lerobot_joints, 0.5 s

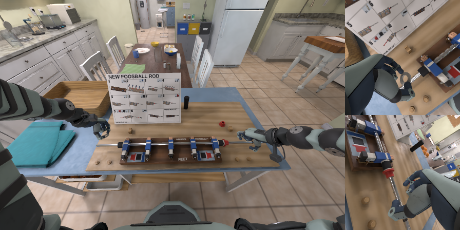R joints 169 31 -35 130 -18 -12 -69, 386 -341 932, -1 0 -100, 86 50 -1, 24, tips 14 14 91, 14 65 92, 5 36 62, -8 34 55. L joints 154 6 -29 115 -28 -29 -6, 424 291 962, -39 -24 -89, -92 2 40, 13, tips 14 -20 91, 15 -56 91, 5 -37 57, -8 -35 51. Torso joints 679. Base. Camera 133 -3 1411, 68 -1 -73, -2 -100 0
{"right_j1.pos": 169.4, "right_j2.pos": 30.6, "right_j3.pos": -35.5, "right_j4.pos": 129.6, "right_j5.pos": -18.0, "right_j6.pos": -11.7, "right_j7.pos": -69.0, "right_grip.pos": 30, "right_thumb_x.pos": 13.8, "right_thumb_y.pos": 13.6, "right_thumb_z.pos": 90.8, "right_index_x.pos": 13.6, "right_index_y.pos": 64.8, "right_index_z.pos": 91.5, "right_middle_x.pos": 5.3, "right_middle_y.pos": 36.4, "right_middle_z.pos": 62.1, "right_ring_x.pos": -8.4, "right_ring_y.pos": 33.7, "right_ring_z.pos": 55.4, "left_j1.pos": 154.0, "left_j2.pos": 6.3, "left_j3.pos": -28.8, "left_j4.pos": 115.4, "left_j5.pos": -27.8, "left_j6.pos": -28.8, "left_j7.pos": -6.3, "left_grip.pos": 17, "left_thumb_x.pos": 13.9, "left_thumb_y.pos": -20.2, "left_thumb_z.pos": 91.3, "left_index_x.pos": 14.7, "left_index_y.pos": -55.7, "left_index_z.pos": 91.3, "left_middle_x.pos": 5.2, "left_middle_y.pos": -36.8, "left_middle_z.pos": 57.0, "left_ring_x.pos": -8.2, "left_ring_y.pos": -34.7, "left_ring_z.pos": 50.6, "t1.pos": 678.5, "forward.pos": 0.0, "left.pos": 0.0, "turn_left.pos": 0.0}

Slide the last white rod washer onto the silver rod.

{"right_j1.pos": 169.5, "right_j2.pos": 30.5, "right_j3.pos": -35.5, "right_j4.pos": 129.7, "right_j5.pos": -18.0, "right_j6.pos": -11.7, "right_j7.pos": -69.1, "right_grip.pos": 30, "right_thumb_x.pos": 13.7, "right_thumb_y.pos": 13.7, "right_thumb_z.pos": 90.8, "right_index_x.pos": 13.6, "right_index_y.pos": 64.8, "right_index_z.pos": 91.5, "right_middle_x.pos": 5.3, "right_middle_y.pos": 36.1, "right_middle_z.pos": 62.4, "right_ring_x.pos": -8.4, "right_ring_y.pos": 33.7, "right_ring_z.pos": 55.5, "left_j1.pos": 142.3, "left_j2.pos": 24.4, "left_j3.pos": -23.3, "left_j4.pos": 90.6, "left_j5.pos": -21.7, "left_j6.pos": -63.4, "left_j7.pos": 28.4, "left_grip.pos": 14, "left_thumb_x.pos": 13.7, "left_thumb_y.pos": -21.4, "left_thumb_z.pos": 90.1, "left_index_x.pos": 15.3, "left_index_y.pos": -52.2, "left_index_z.pos": 89.9, "left_middle_x.pos": 5.2, "left_middle_y.pos": -36.8, "left_middle_z.pos": 56.6, "left_ring_x.pos": -8.2, "left_ring_y.pos": -34.6, "left_ring_z.pos": 50.7, "t1.pos": 678.5, "forward.pos": 0.0, "left.pos": 0.0, "turn_left.pos": 0.0}
